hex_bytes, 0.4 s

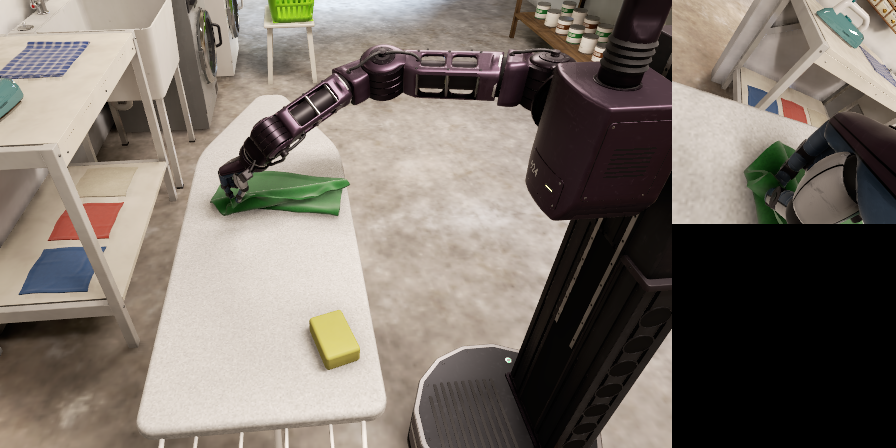R -218 636 851, -3 100 2, -87 -3 49, 0, tips 13 35 102, 14 48 103, 6 38 53, -9 36 47, -18 35 42. Camera 1564, 0 64 77, 100 0 0

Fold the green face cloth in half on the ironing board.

7BC7F473B7C5807801FFF800800800800800800800800800800800800800800800
